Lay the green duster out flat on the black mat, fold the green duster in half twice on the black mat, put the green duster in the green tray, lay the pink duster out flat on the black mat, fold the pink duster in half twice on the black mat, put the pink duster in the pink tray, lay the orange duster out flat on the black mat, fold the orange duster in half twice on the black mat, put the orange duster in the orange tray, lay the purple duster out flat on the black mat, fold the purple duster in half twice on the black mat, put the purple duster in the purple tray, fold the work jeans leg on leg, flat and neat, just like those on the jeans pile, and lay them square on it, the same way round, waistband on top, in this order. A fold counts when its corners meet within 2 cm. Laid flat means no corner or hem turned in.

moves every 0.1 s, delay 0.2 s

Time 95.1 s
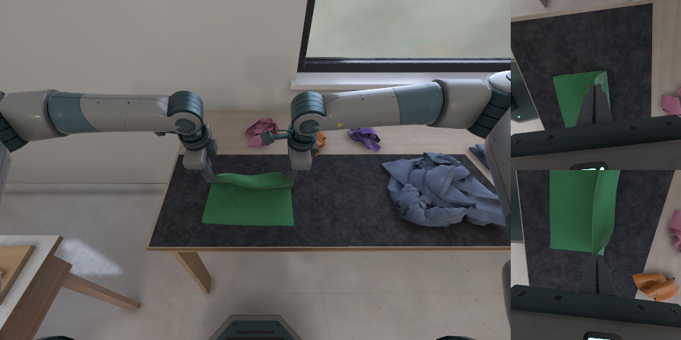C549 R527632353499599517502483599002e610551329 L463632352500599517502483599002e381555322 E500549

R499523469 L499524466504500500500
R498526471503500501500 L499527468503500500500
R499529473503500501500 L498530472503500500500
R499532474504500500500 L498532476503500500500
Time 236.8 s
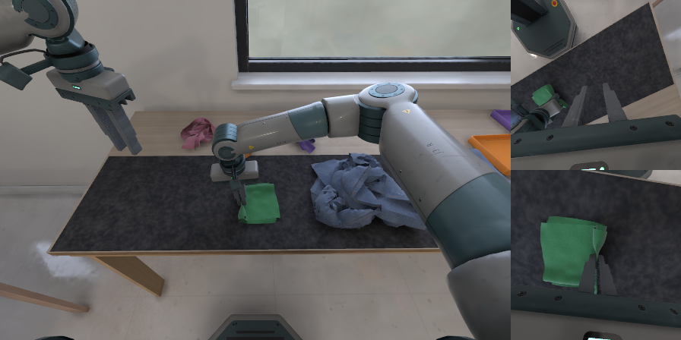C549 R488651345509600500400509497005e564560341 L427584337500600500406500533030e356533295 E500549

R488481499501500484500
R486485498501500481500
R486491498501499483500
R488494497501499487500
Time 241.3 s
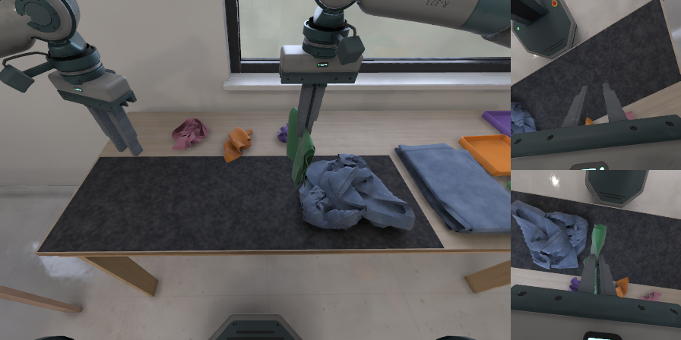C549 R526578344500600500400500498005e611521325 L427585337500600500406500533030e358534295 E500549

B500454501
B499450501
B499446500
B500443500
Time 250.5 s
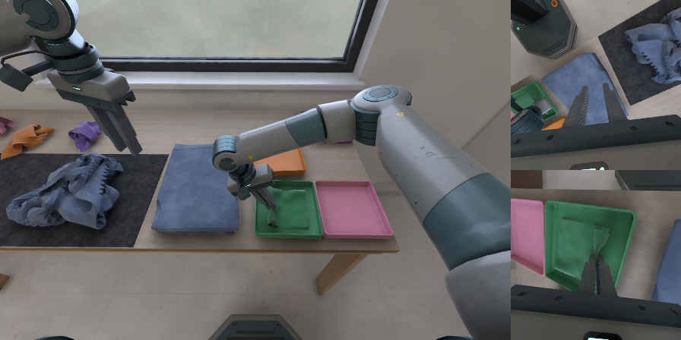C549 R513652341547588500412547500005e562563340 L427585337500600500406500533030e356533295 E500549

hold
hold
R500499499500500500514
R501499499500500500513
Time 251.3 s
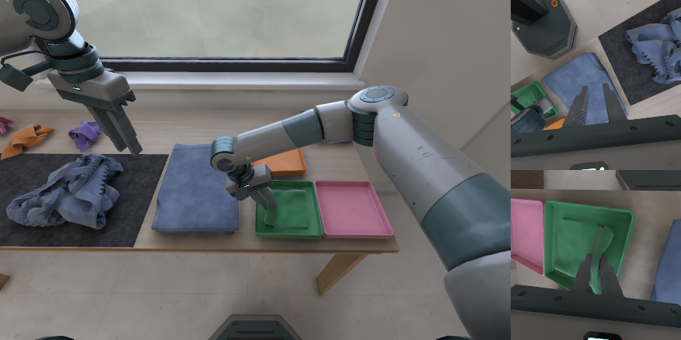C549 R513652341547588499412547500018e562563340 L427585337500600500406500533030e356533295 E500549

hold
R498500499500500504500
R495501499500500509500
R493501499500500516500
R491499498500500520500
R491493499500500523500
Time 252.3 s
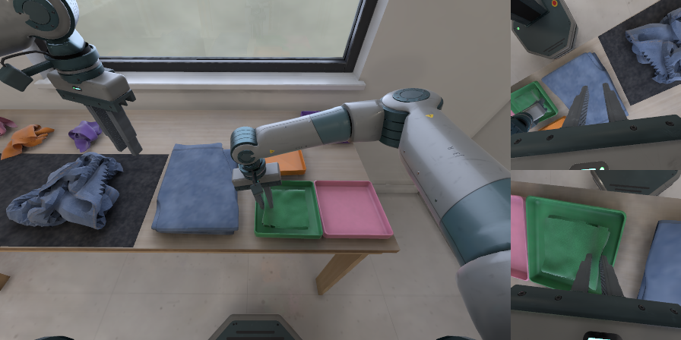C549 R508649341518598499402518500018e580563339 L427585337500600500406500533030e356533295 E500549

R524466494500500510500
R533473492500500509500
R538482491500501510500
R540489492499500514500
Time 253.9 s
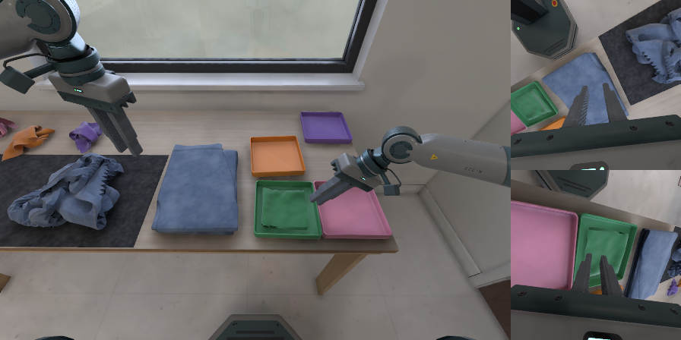C549 R545637338444583499417444500018e651568289 L427586337500600500406500533030e355534296 E500549

hold
hold
hold
R503491501499503496532
R507482504498506492500
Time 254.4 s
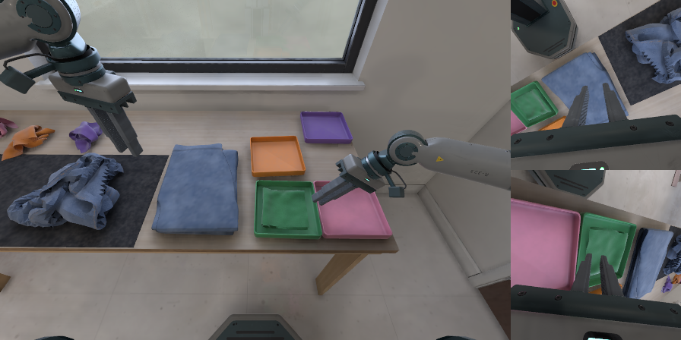C549 R546637338443582499418443500018e652568287 L427586337500600500406500533030e355534296 E500549

R513471508497510488500
R517463510496513485500
R519458511496514483500e492469518
R520456511495515482500
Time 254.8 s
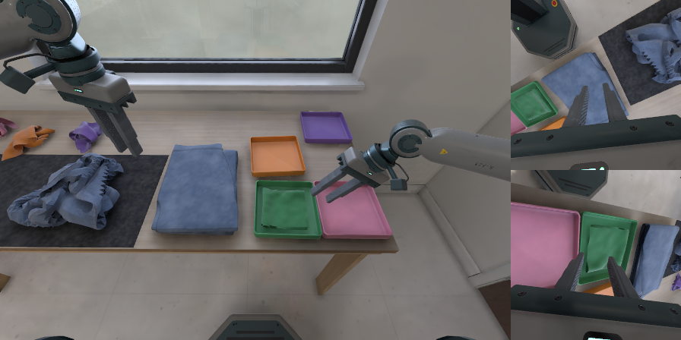C549 R549630340452588501413452509050e651564290 L427586337500600500406500533030e355534296 E500549

R521455511495515482500
R523455512495515482500
R523455511495515482500
R523456510495516481500
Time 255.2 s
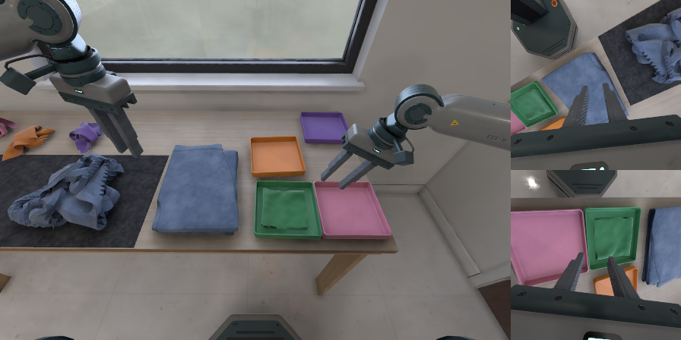C549 R555617344470595503408470526050e648554296 L427586337500600500406500533030e355534296 E500549

R522456511495516481500e480465524
R521457511496515481500
R518463509496512484500
R513471505497509488500
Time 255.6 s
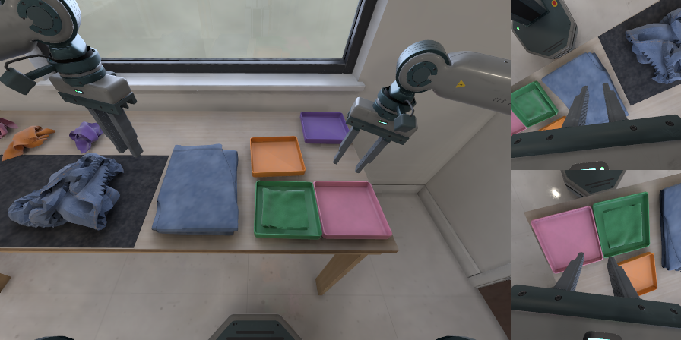C549 R562604348489599501410490542050e643543302 L427586337500600500406500533030e355534295 E500549

R508482502498506493500
R505490500
hold
hold
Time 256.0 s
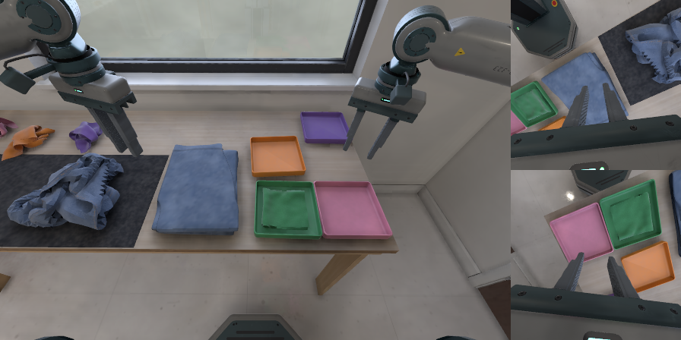C549 R566597350500600499413500550050e639538305 L427586337500600500406500533030e356534295 E500549

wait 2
B500501500
B500504500
B500508500
B500512500
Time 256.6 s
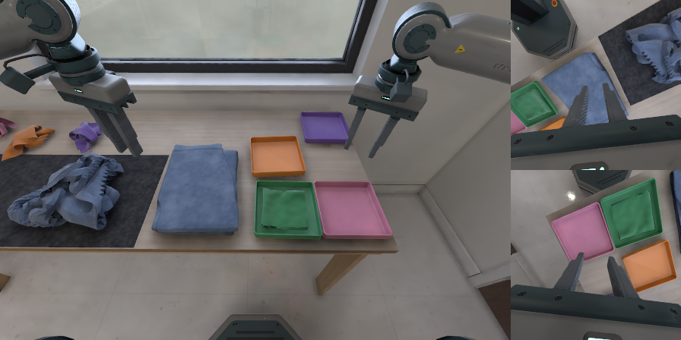C549 R566596350500600499413500550050e638538306 L427586337500600500406500533030e355534295 E500549

B500516500
B501520500
B501524500
B500528500
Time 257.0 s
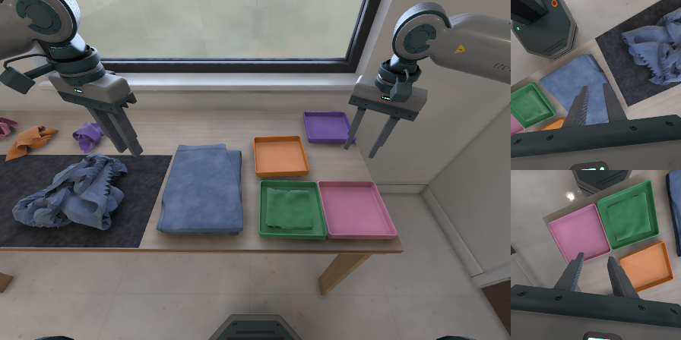C549 R566596350500600499413500550050e637538306 L427586337499600500406499533030e354534296 E500549

B500532500
B501536500
B501540500
B501543500
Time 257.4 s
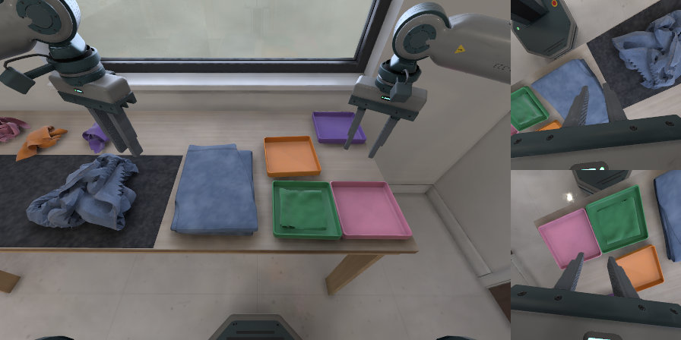C549 R566596350500600499413500550050e637538306 L427586337499600500406499533030e353534296 E500549

B501546500
B501549500
B501553500
B501556500
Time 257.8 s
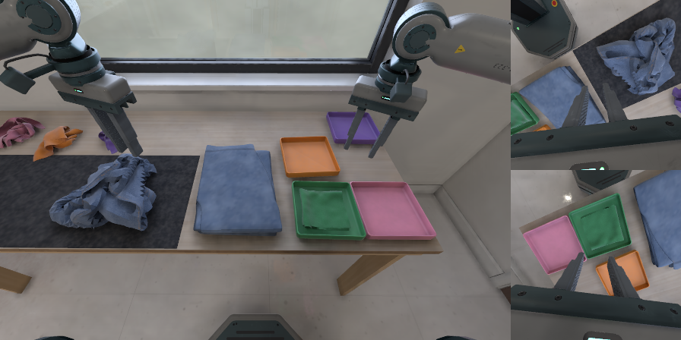C549 R566596350500600499413500550050e636538306 L427586337499600500406500533030e352534295 E500549

B501558500
B501561500
B501564500
R499499499 B501566500
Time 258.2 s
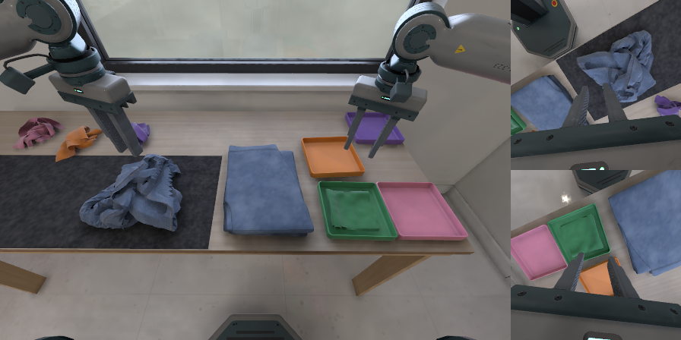C549 R566596350500600499413500550050e635538306 L427586337500600500406500533030e352534295 E500549

B501567500
B501569500
B501571500
B501573500
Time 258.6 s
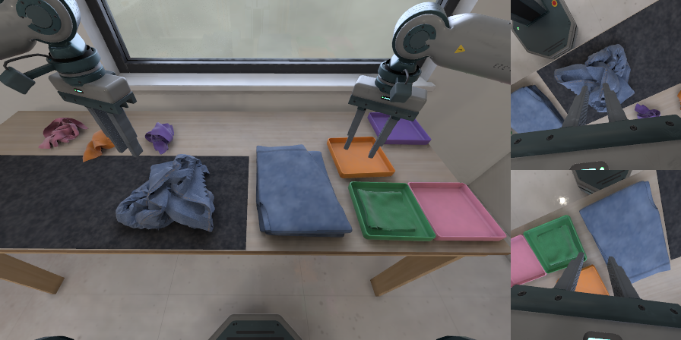C549 R566596350500600499413500550050e635538306 L427586337500600500406500533030e352534295 E500549

B501574500
B502574500
B502575500
B501576500
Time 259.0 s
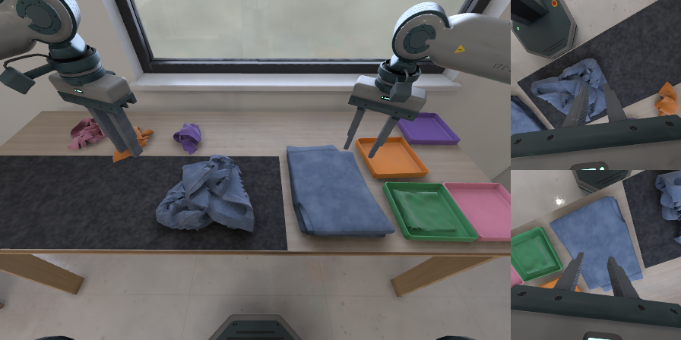C549 R566596350500600499413501550050e635538306 L427586337500600500406500533030e351534296 E500549

B501576500
B501576500
B501576500
B501576500
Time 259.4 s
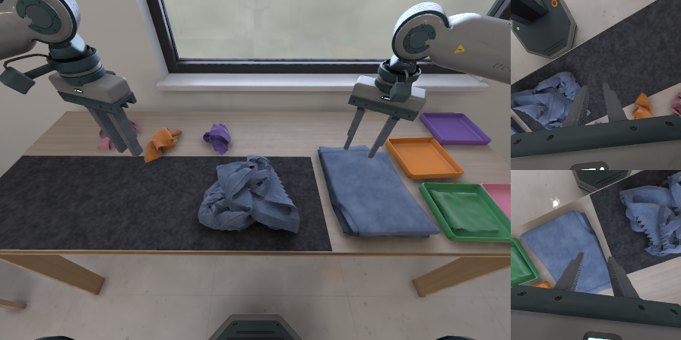C549 R566596350500600499413501550050e635538306 L427586337500600500406500533030e351534295 E500549

B502575500
B502574500
B501573500
B501572500
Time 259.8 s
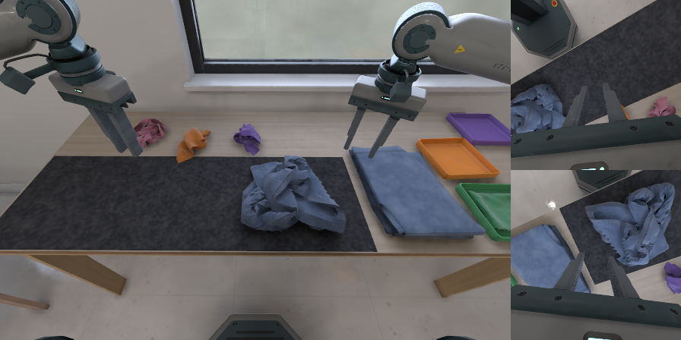C549 R566596350500600499413501550050e635538306 L427586337500600500406500533030e352534296 E500549

B501570500
B501569500
B501567500
B502565500
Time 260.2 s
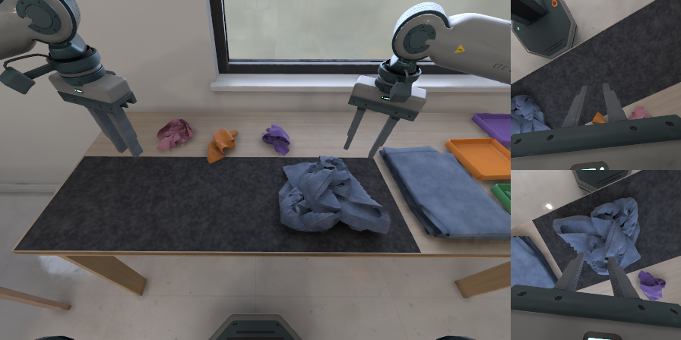C549 R566596350500600499413501550050e636538306 L427586337500600500406500533030e352534295 E500549

B501562500
B501559500
B501557500
B501554500
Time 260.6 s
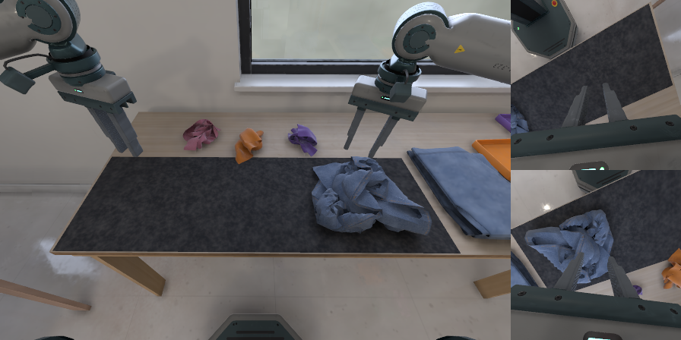C549 R566596350500600499413501550050e636538306 L427586337500600500406500533030e353534295 E500549

B501551500
B501548500
B501545500
B500541500
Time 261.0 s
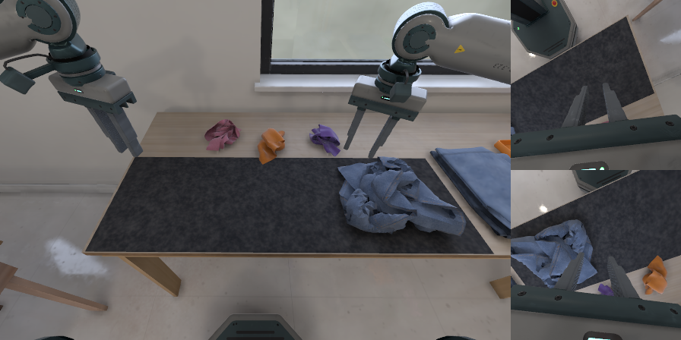C549 R566596350500600499413501550050e637538306 L427586337500600500406500533030e353534295 E500549

B500537500
B501534500
B501530500
B500526500
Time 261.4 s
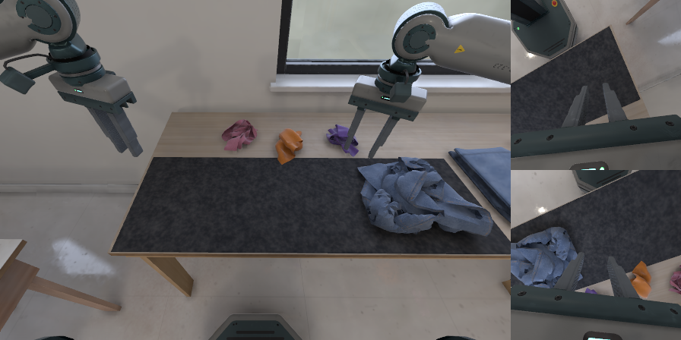C549 R566596350500600499413501550050e638538306 L427586337500600500406500533030e354534296 E500549

B500522500
B501519500
B501515500
B500510500
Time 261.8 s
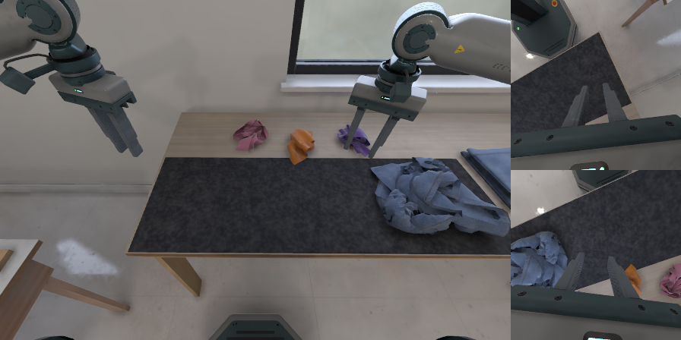C549 R566596350500600499413501550050e638538306 L427586337500600500406500533030e355534295 E500549

B500505500
hold
hold
hold
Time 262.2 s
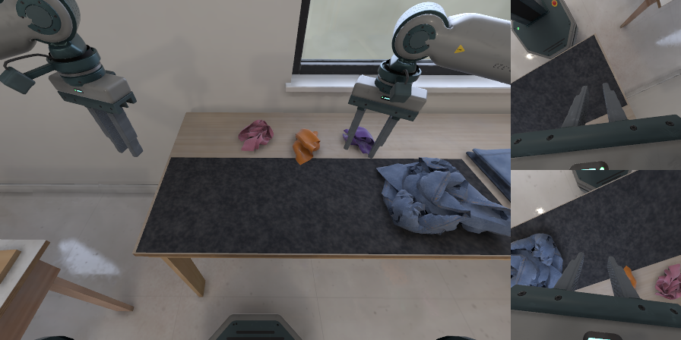C549 R566596350500600499413501550050e640538306 L427586337500600500406500533030e356534295 E500549

hold
hold
L507504507502500499526
L516508517503499499500
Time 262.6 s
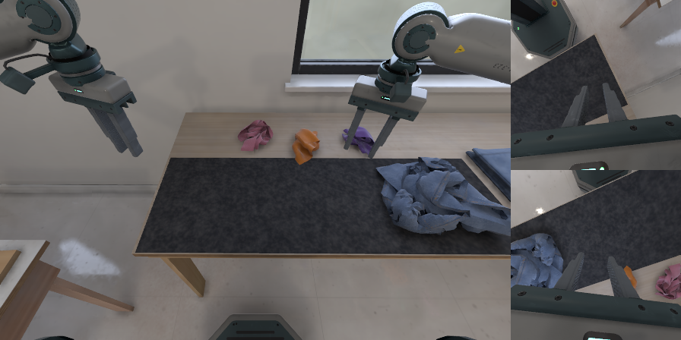C549 R566596350500600499413500550050e639538306 L427586337500600500406500533030e355534295 E500549

L528514530505499499500
L536517539506499498500
L540519544507499498500
L542519546508498497500
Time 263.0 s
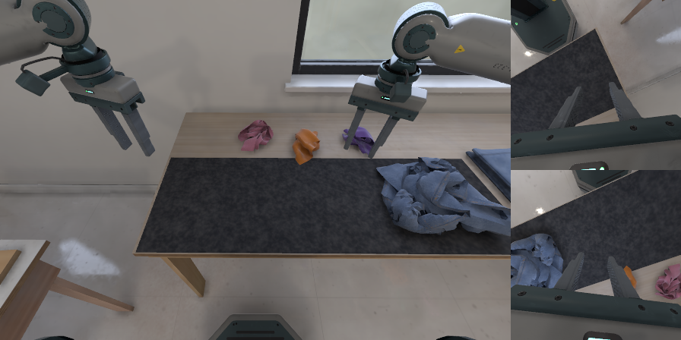C549 R566596350500600499413501550050e639538306 L432589344500600503405499532056e360535302 E500549

L543521546509498497500
L543523545509498497500e532511531
L542527545509499497500
L541529546509499497500
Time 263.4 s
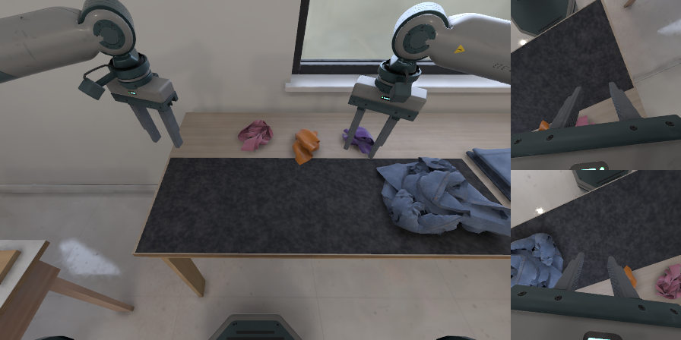C549 R566596350500600499413501550050e639538306 L445595358503599511405499531056e370538312 E500549

L539531547509498497500
L538532547510498497500
L538533546510498497500
L537533544510498497500e533522521
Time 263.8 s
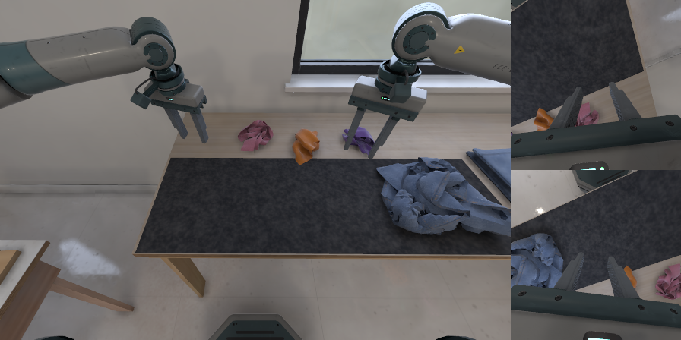C549 R566597350500600499413501550050e639538306 L458605373505598519404499529056e381544321 E500549

L536534542509498497500
L536534542509499497500
L536536542509499497500
L536537542509499497500
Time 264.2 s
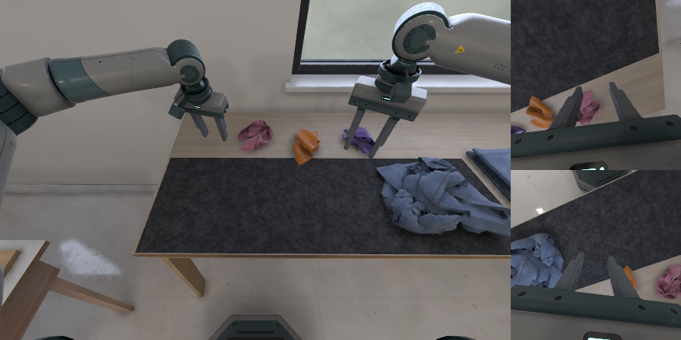C549 R566596350500600499413501550050e639538305 L469616387507596528404499527056e391550328 E500549

L536539541
L535540539e548526516
L534540537
L531539535
